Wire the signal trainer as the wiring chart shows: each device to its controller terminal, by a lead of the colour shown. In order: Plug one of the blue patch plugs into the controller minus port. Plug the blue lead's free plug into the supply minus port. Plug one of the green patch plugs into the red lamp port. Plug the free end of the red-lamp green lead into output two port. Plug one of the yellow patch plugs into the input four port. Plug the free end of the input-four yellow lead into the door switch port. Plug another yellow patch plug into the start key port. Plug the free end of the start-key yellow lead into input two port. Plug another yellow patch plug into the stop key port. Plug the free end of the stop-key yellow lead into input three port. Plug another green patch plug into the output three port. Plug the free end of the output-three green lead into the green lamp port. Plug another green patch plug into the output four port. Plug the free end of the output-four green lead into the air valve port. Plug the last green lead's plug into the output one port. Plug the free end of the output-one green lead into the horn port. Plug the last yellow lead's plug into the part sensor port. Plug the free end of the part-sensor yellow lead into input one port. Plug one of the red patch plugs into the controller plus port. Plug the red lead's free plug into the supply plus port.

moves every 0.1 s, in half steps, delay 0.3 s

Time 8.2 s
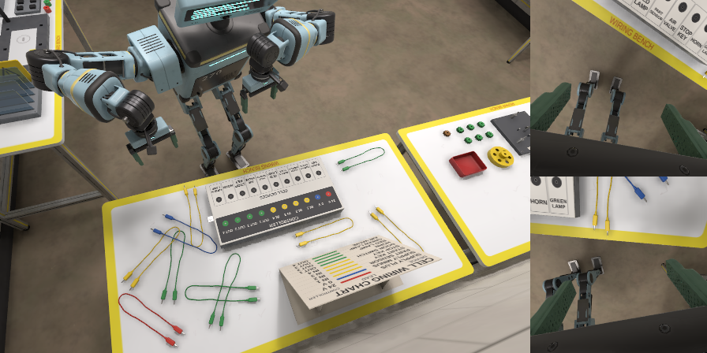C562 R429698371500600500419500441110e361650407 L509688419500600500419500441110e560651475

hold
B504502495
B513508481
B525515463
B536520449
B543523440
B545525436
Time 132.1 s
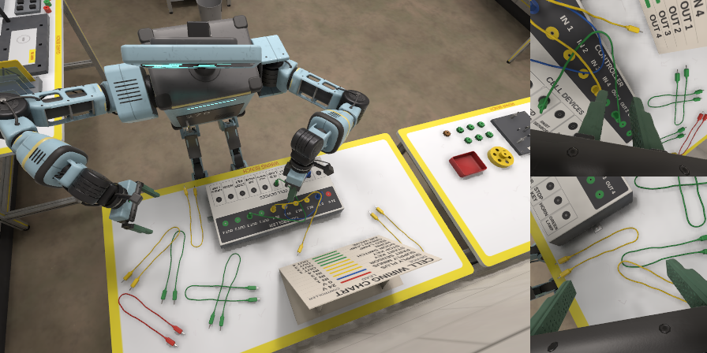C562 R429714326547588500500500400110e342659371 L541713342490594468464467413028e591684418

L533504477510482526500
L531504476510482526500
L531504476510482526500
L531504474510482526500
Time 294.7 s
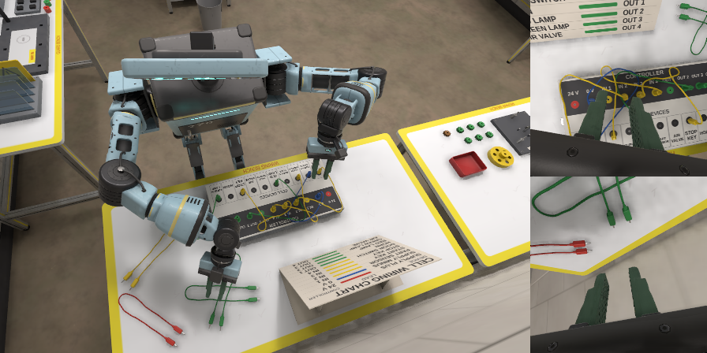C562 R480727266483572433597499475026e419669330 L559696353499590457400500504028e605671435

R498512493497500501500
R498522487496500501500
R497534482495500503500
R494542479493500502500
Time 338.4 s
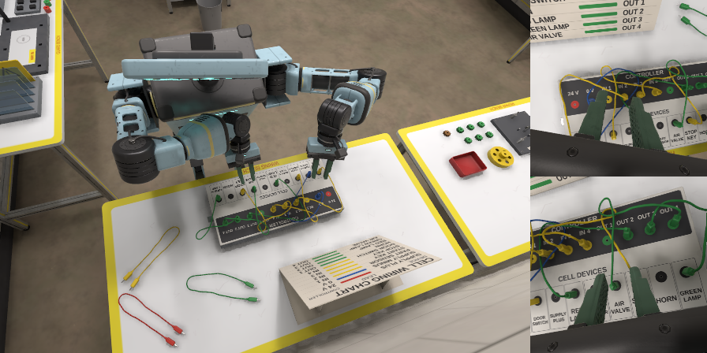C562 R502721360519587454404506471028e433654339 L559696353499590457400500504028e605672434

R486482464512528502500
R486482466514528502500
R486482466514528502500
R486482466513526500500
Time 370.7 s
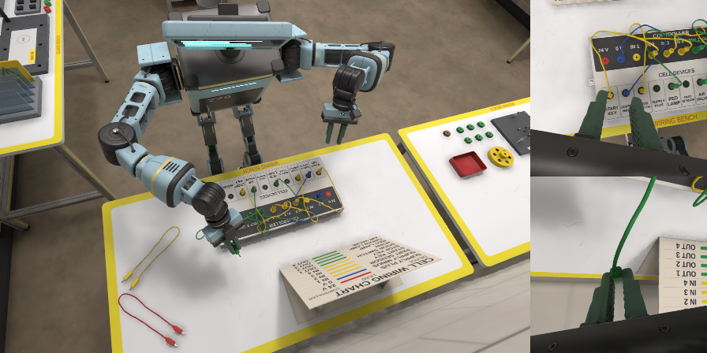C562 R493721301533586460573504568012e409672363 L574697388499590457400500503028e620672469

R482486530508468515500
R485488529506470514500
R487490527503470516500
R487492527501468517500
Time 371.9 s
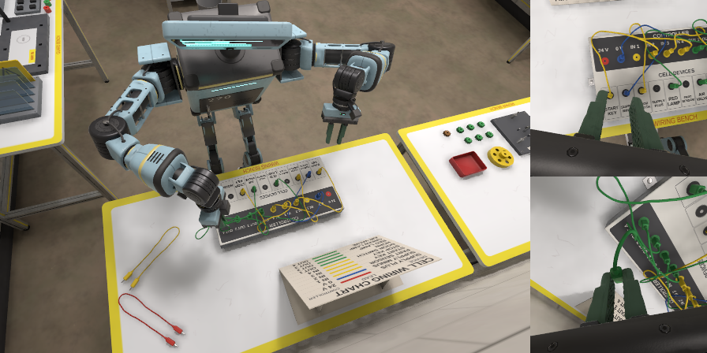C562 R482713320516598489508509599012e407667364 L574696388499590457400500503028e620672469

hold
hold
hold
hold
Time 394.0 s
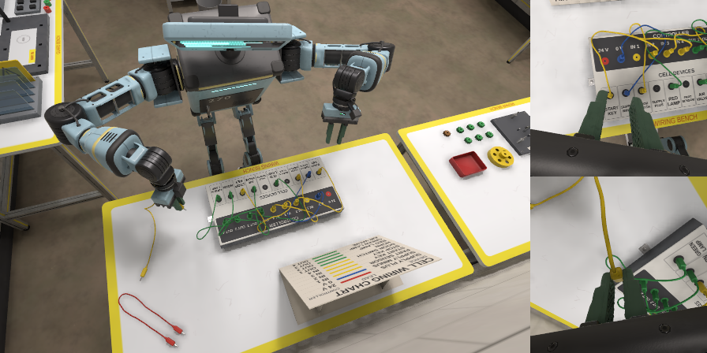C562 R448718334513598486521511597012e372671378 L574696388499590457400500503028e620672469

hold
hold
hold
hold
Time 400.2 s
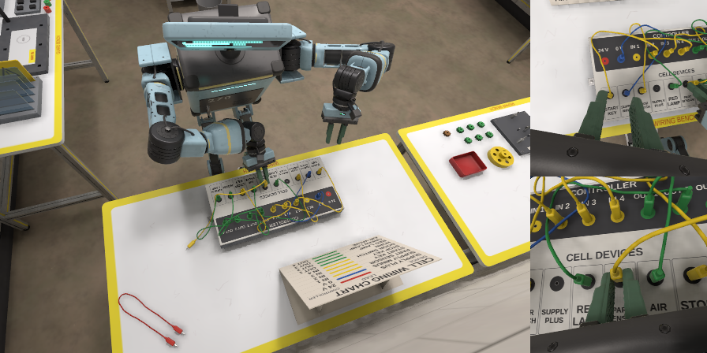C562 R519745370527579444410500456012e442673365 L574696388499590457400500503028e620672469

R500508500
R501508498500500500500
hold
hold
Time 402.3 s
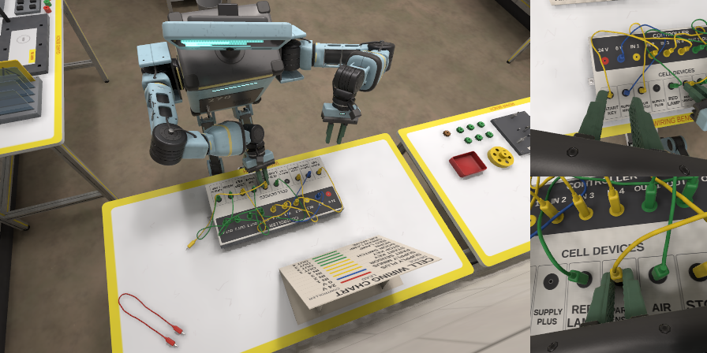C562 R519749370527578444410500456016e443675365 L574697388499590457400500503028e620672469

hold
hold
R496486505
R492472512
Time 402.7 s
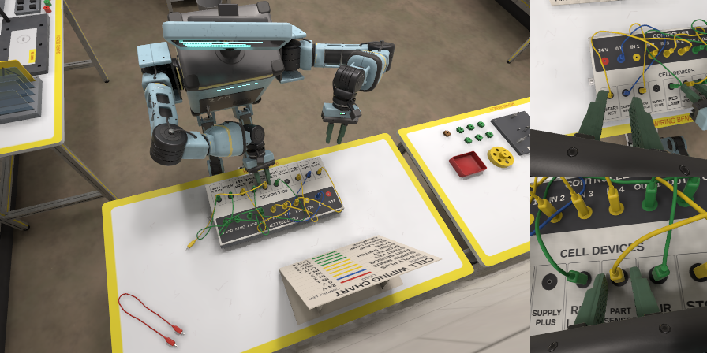C562 R519749370527579444410500456028e443675365 L574696388499590457400500503028e620671469

R490460518
R489452522
R490436518503506499500
R491426510507514498500
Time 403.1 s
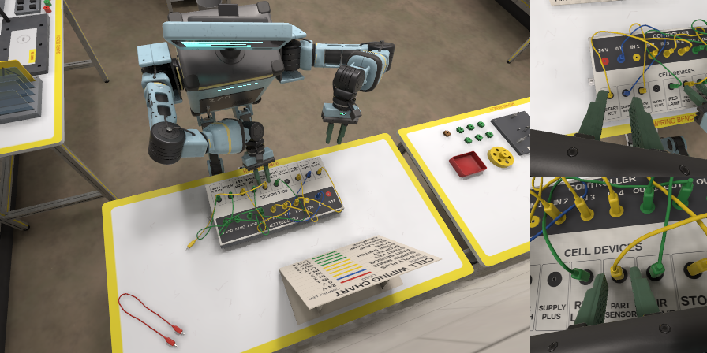C562 R518745372527579444410500456028e442673365 L574696388499590457400500503028e620671469

R487422500511522499500e482454509
R485426493511526497500
R480446489514530496500
R476464484514532496500
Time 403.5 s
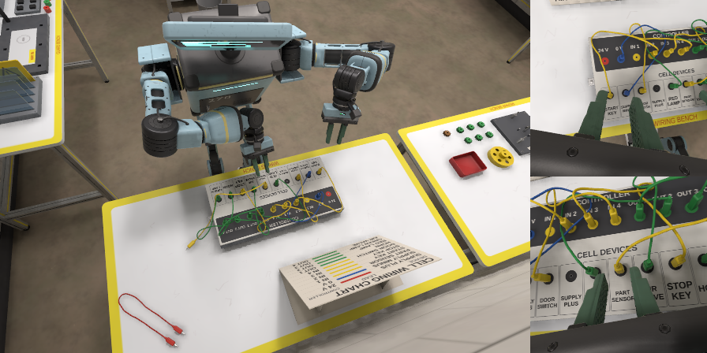C562 R516731375524580445407502462028e440665366 L574696388499590457400500503028e620671469

R474478483513532498500
R473482485513532498500
R471484485514532496500
R471484485514532496500
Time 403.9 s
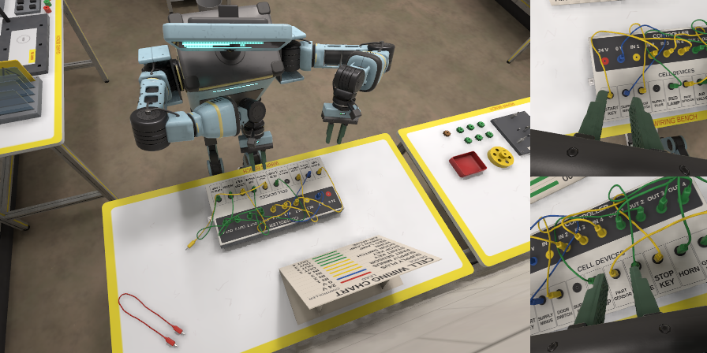C562 R511720372514585449401507485028e435659367 L574696388499590457400500503028e620672469

R469486484513532498500
R471488485513532498500
R471488485514532496500
R473488487514532496500e475496498
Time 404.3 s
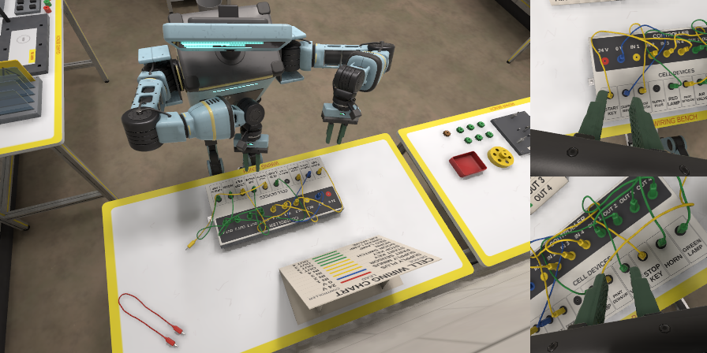C562 R505716369505590456401510510028e430659367 L574696388499590457400500503028e620672469

R471488485513532498500
R471488485513532498500
R473490487514532496500
R473488487512532495500
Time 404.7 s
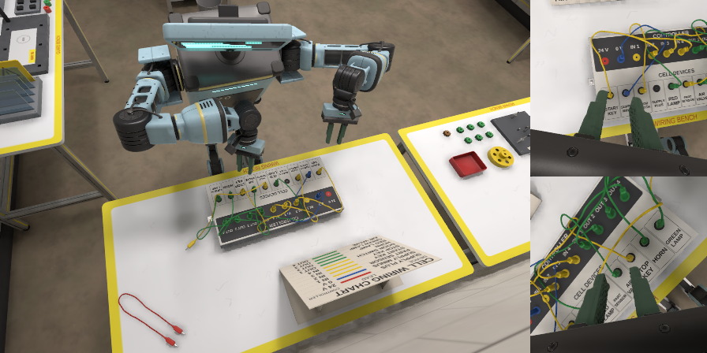C562 R498714366498594465407511535028e425659366 L574696388499590457400500503028e620672469

R473488485512532495500
R475490486512532495500
R476492484510532495500
R476492484508532494500
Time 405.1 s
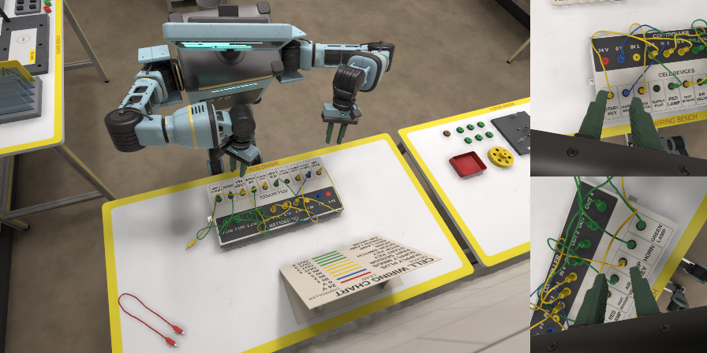C562 R491711362493597477420508560028e419660366 L574696388499590457400500503028e620672469

R478492484509534492500
R479492487507534492500e472498502
R480494485505532491500
R480496483505532491500
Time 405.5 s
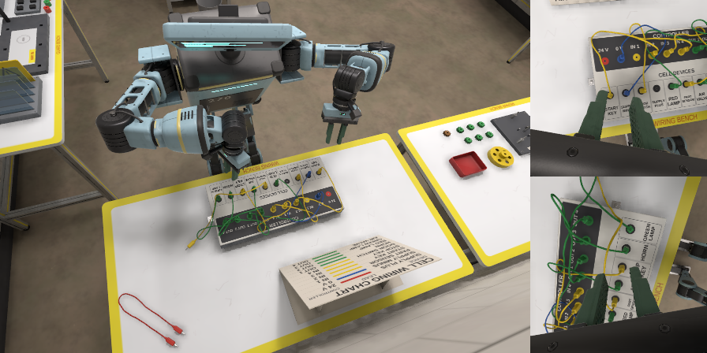C562 R487709359493599485435507576028e414660365 L574696388499590457400500503028e620672469

R480500483505534491500
R482496484502534492500
R482496484501532492500
R483498482499532489500
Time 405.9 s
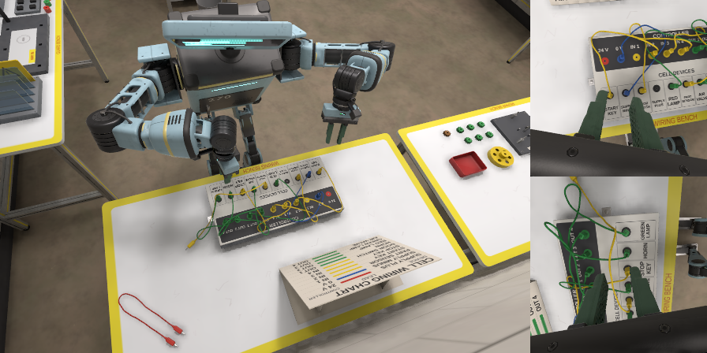C562 R482708355498600491460507591028e407661366 L574696388499590457400500503028e620671469

R481500481499534489500
R483500482499534489500e472498508
R483500482499532491500
R484500484497530491500
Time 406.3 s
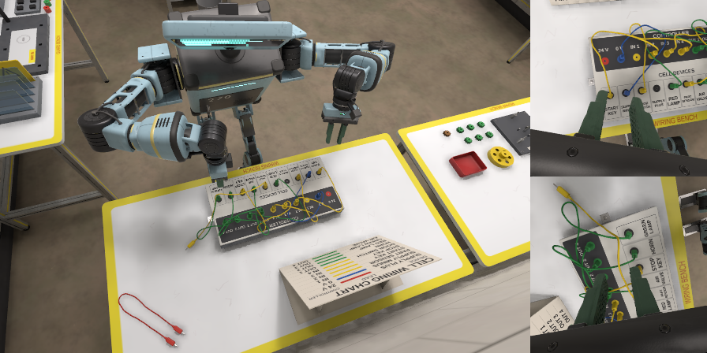C562 R478707352502600491482509598028e402662367 L574696388499590457400500503028e620671469

R490500491497520495500
hold
R503500499500500500500
hold
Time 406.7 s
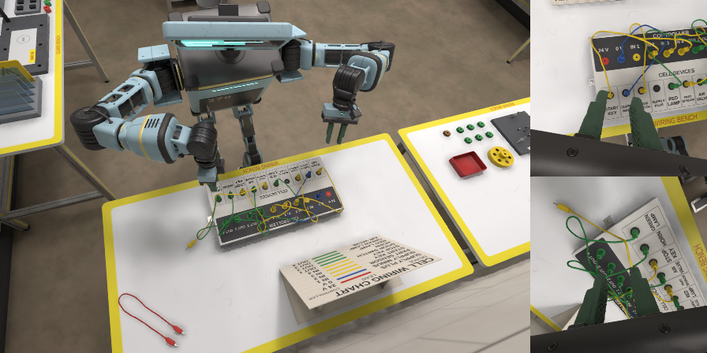C562 R475707349507599489506511599028e396662368 L574696388499590457400500503028e620671469

hold
hold
R492502493499514496500
R486502485499528491500
R483500482497534489500
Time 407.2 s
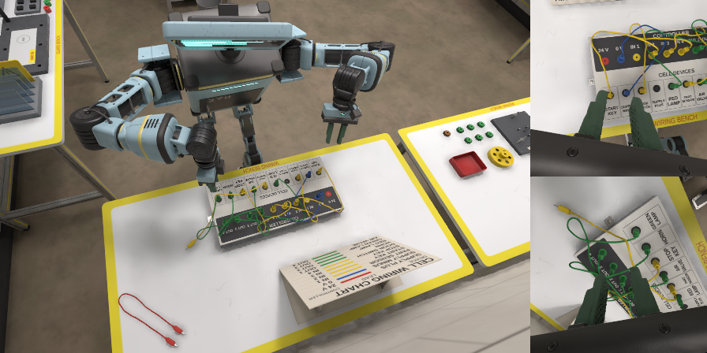C562 R475707348507599489507511599028e396662368 L574696388499590457400500503028e620671469

R483500482497534491500
R485502482497532491500
R485502481497532491500
R483502480497534491500
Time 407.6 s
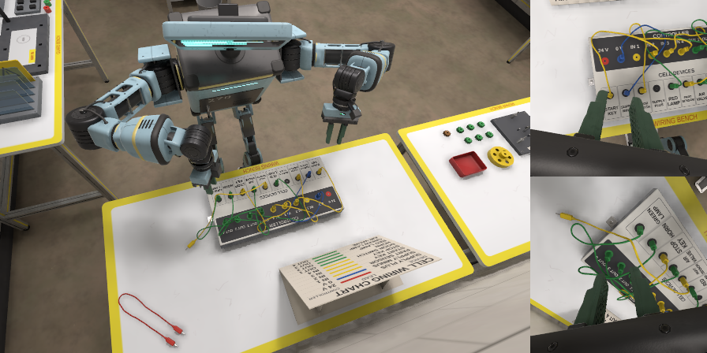C562 R472708346510599486524511596028e392663369 L574696388499590457400500503028e620671469

R481500479497534491500
R483500482495532490500e478498510
R483502482495532490500
R483502480495534490500
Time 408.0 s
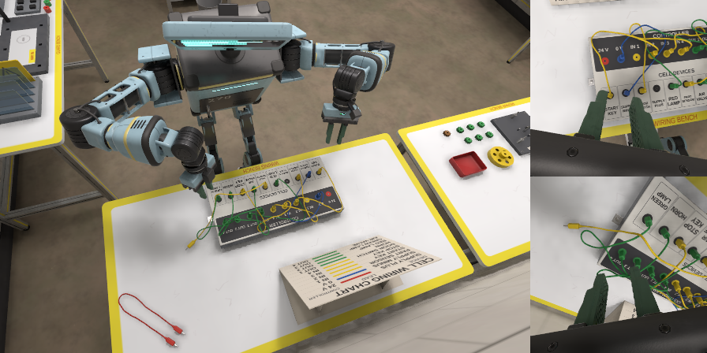C562 R469708342513597481548511587028e387665371 L574696388499590457400500503028e620671469

R483504480497534491500
R485504482496532492500
R485504482494532492500
R483506482492534493500
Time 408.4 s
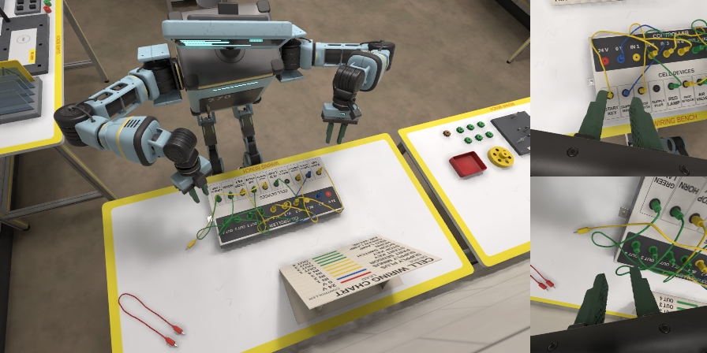C562 R465708338514595474569509572028e383665372 L574696388499590457400500503028e620671469

R483506482492534493500
R485506481492532493500
R485508481491532495500e499496502
R485510482490534497500
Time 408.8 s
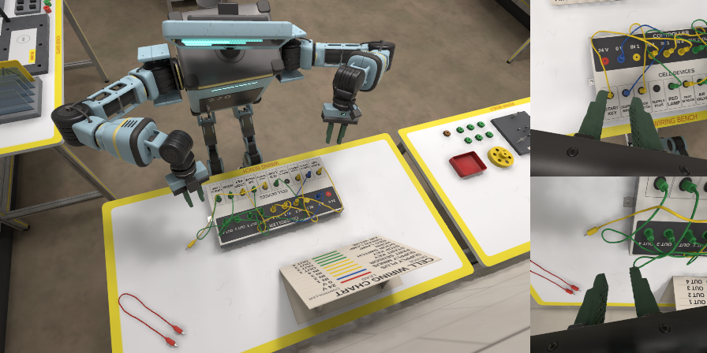C562 R461709334513593466585507552028e381666373 L574696388499590457400500503028e620671469

R485508482490534497500
R485510482490532497500
R483514482490532499500
R485514482487532500500
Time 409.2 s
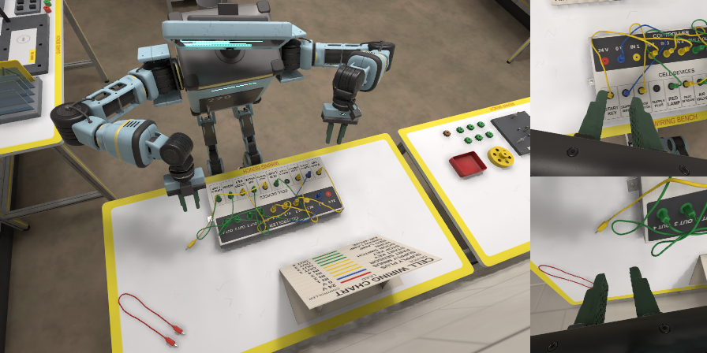C562 R458711329507590458596506528028e380666374 L574696388499590457400500503028e620671469

R487514483487532502500
R487514483487534502500e522496490
R487514483489534503500
R484514484489532503500
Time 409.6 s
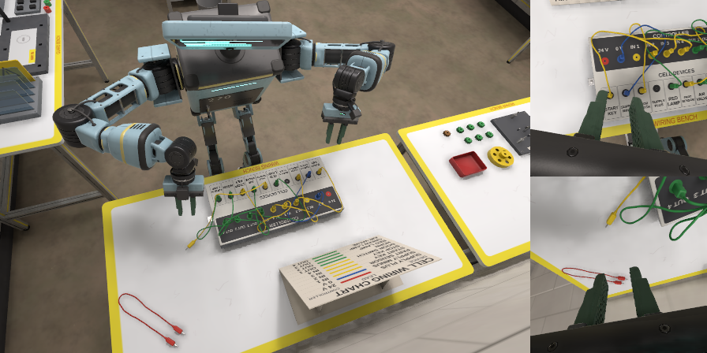C562 R454714326497587450600506503028e382667373 L574696388499590457400500503028e620671469

R483514486487532502500
R485514487487532502500
R486516485487532502500
R486516485487532502500
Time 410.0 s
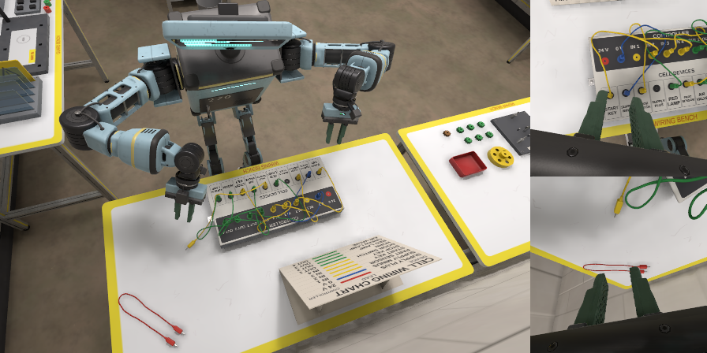C562 R451717322480581445596506475028e387667370 L574696388499590457400500503028e620671469

R485516487489532503500
R487512487489530503500e528502490
R488510490491526503500
R492508493491522501500
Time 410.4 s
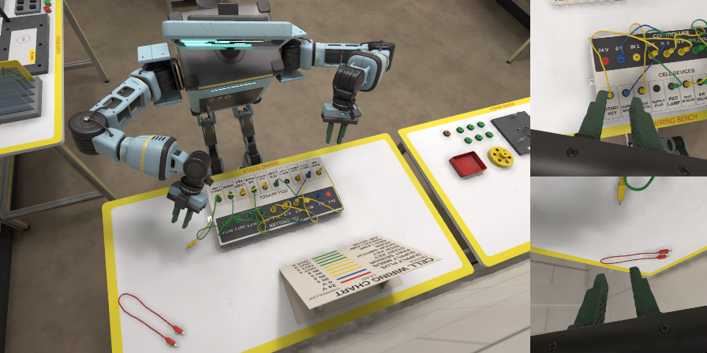C562 R448720319467576444589504454028e392669368 L574696388499590457400500503028e620671469

R494510494494518500500
R494506494496514501500
R495504496496508501500
R496502499497504501500
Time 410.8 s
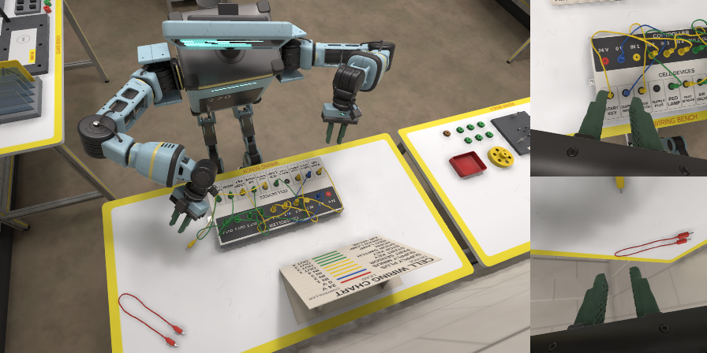C562 R446723317455571446577502437028e397670366 L574696388499590457400500503028e620671469

hold
hold
R504508499503500497500
R510518501506498494500
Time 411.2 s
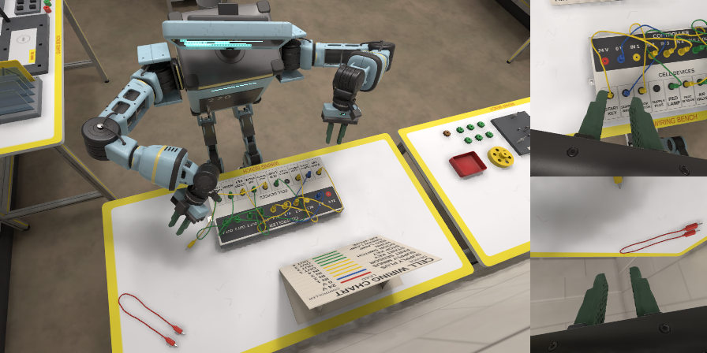C562 R444724316450569447573500431028e399671365 L574696388499590457400500503028e620671469

R514526502509498490500
R516530503512498489500
R520536502514496488500
R524544504518494485500
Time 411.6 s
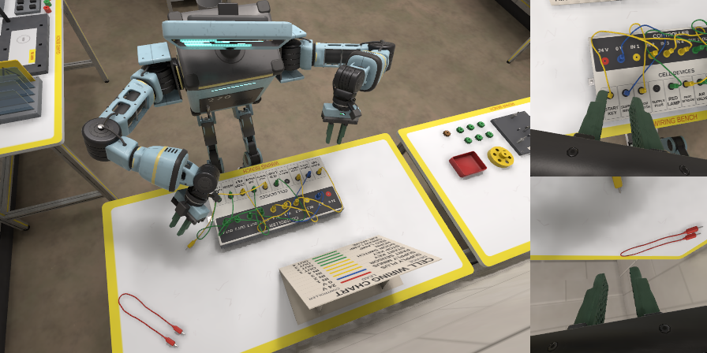C562 R445726316452571449573500431028e399672365 L574696388499590457400500503028e620671469

R526550504520496483500
R524556504518496483500e503522497
R518556502513496487500
R510554501506498494500
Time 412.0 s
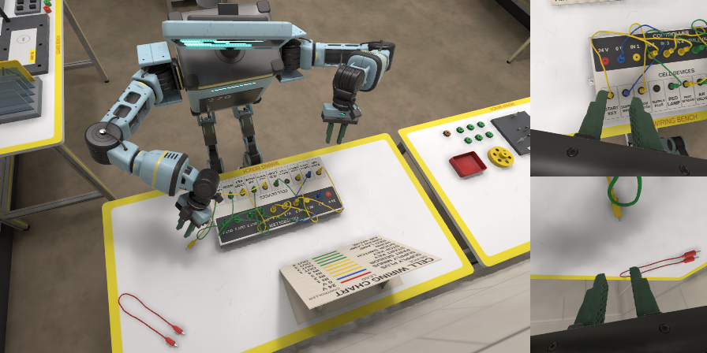C562 R450735317462582458575501434028e399678364 L574696388499590457400500503028e620671469

R506550502
R502538501501500498500
R500526500
R498516499
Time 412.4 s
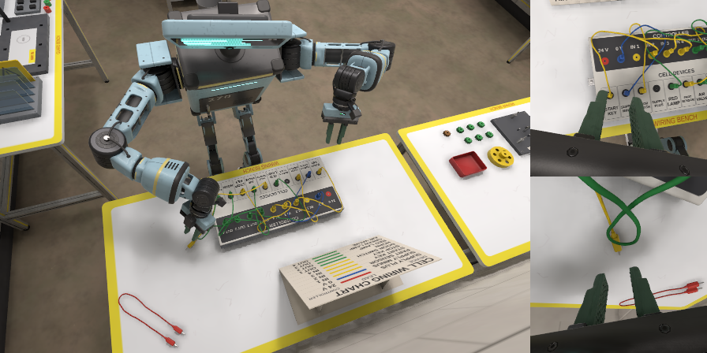C562 R454746317469588464576500435028e400681363 L574696388499590457400500503028e620671469

R500508500
hold
hold
hold
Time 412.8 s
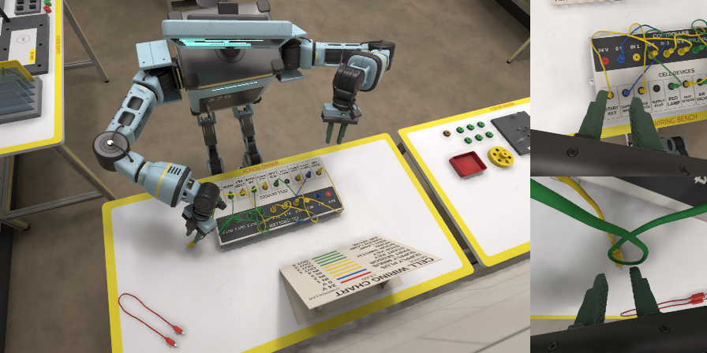C562 R454752317470588464576500435028e400685363 L574696388499590457400500503028e620671469

R499508497
R497518495
R496526494
R494528492
R492528491
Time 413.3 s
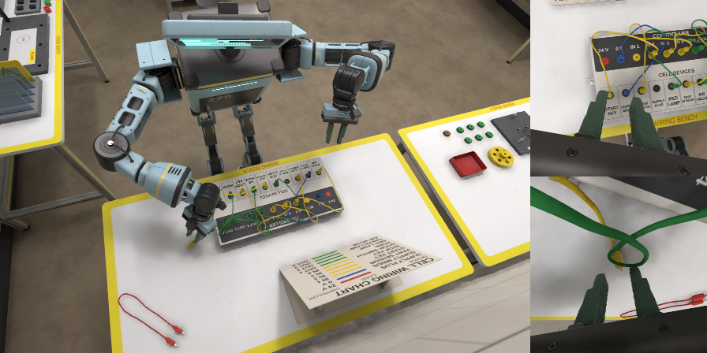C562 R454753317470588464576500435028e401685363 L574696388499590457400500503028e620671469

R492524491
R494520494
R496516494
R497512497
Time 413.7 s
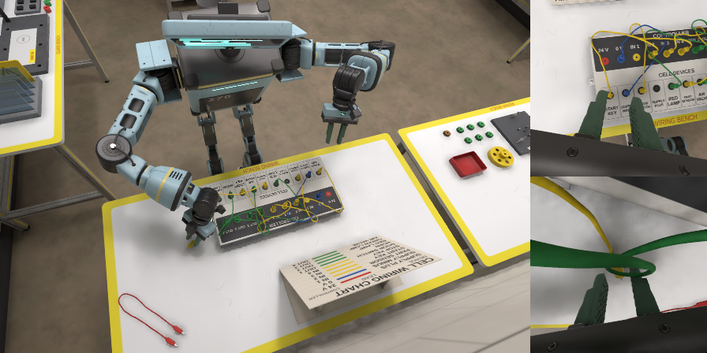C562 R452759315470588464576500435028e401689363 L574696388499590457400500503028e620671469

hold
R498502499
R500502500502500501472
hold
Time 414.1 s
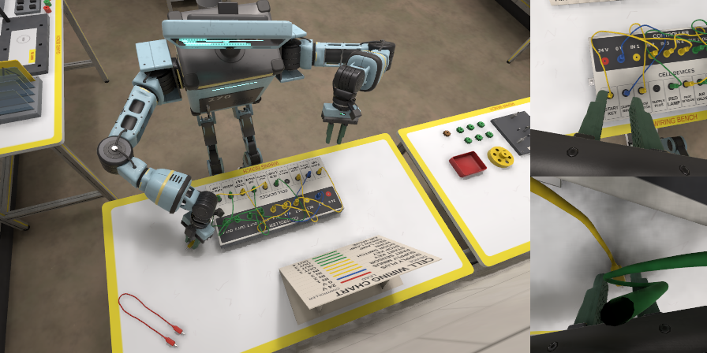C562 R451762314470588464576500435028e401690363 L574696388499590457400500503028e620671469

hold
hold
hold
hold
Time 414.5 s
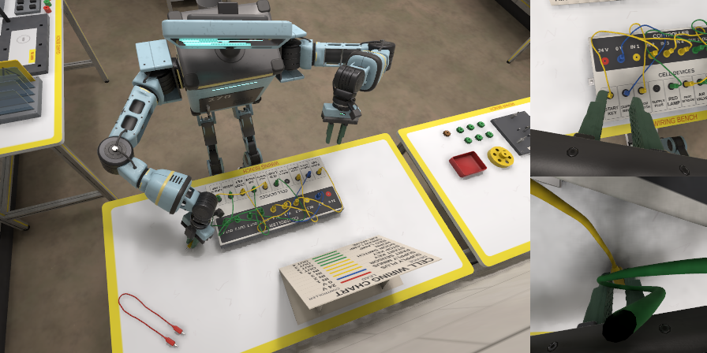C562 R451763314469588465576501435013e401690363 L574696388499590457400500503028e620671469

hold
R500490500
R500480500
R497470501
R497464503e491476501
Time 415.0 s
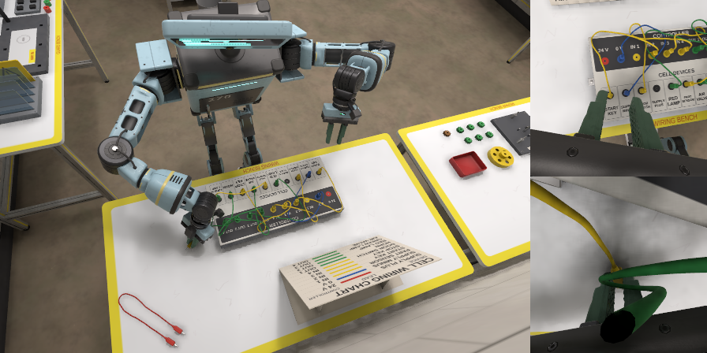C562 R451763314469588465576501435012e401690363 L574696388499590457400500503028e620671469

R499454502
R500446500
R506436500
R511428499
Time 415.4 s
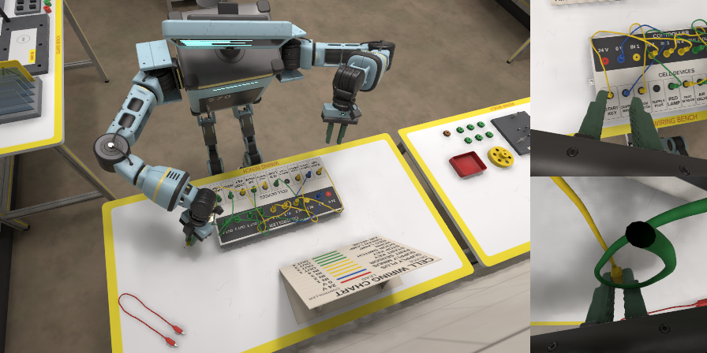C562 R451754314469588465576500435012e399686363 L574696388499590457400500503028e620671469

R518418497500498500500
R525414495500496500500e516456501
R536422486497488501500 Le501506498
R545436477495478503500e530468499
